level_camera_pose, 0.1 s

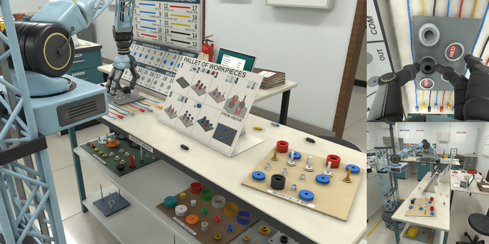R -301 516 1618, 0 100 0, -77 0 -64, 34, tips 0 -29 175, 30 95 176, 0 28 177, -30 95 176. Base. Camera 566, 0 41 91, 100 1 0
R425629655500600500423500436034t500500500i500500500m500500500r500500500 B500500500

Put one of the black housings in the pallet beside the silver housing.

R425629655500600500423500436019t500510497m500484495
